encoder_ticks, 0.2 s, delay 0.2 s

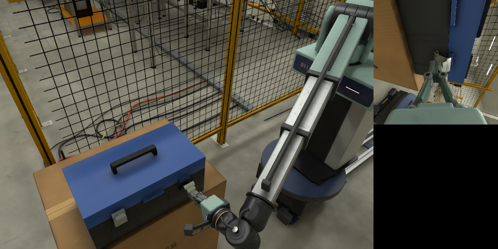R joints -22 69 186 191 -65 -102 27, 780 71 657, 1 -95 -31, 0 -31 95, 0. Torso joints 533. Camera 1085 500 1394, -42 -63 -65, -83 55 0
1803,2837,186,191,1306,887,2352,0,533

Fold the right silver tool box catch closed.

1810,2843,183,188,1302,890,2344,0,533
